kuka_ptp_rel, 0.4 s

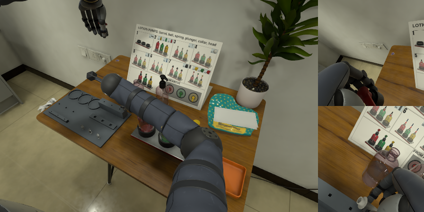R joints 65 0 -78 80 32 -82 84, 561 133 69, -5 18 -98, 100 -7 -7, 2, tips 14 35 125, 16 59 125, 7 44 69, -10 41 61, -21 40 55. L joints 116 31 -104 78 75 -93 87, 652 234 331, 0 0 -100, -71 -70 0, 20, tips 15 -28 124, 22 -65 126, 4 -62 125, -13 -57 121, -28 -60 109. Torso joints 621. Base. Camera 136 -197 604, 64 27 -72, 37 -93 -1

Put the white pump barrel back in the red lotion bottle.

R: PTP_REL {A1 3.04, A2 -1.33, A3 2.18, A4 -0.28, A5 2.17, A6 -2.58, A7 -1.06}
R: GRIP(0.0)
L: GRIP(5.7)
